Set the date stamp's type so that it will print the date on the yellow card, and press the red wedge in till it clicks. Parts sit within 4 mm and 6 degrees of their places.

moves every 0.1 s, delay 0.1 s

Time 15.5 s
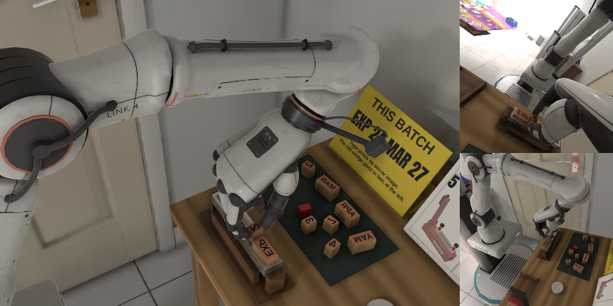C545 R516669375500600500411500455006t519547676i522584677m509564589r485561579l469559572e456582344

R500501497500508500500
R500499497500506500500
R500499498
hold
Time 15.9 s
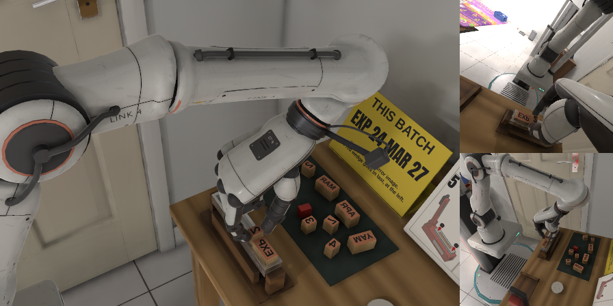C545 R516669374500600500407500465006t519547676i522584677m509564589r485561579l469559572e457582343

hold
hold
R499500500500501500500
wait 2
R500500499501501499500
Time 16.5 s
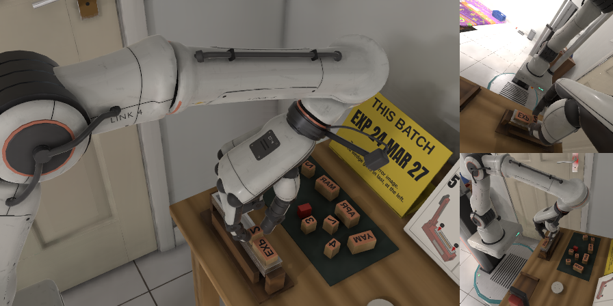C545 R516669374500600499406500465006t519547676i522584677m509564589r485561579l469559572e457582343

R500501499
R499502499500500500500
R499503499
R499504499
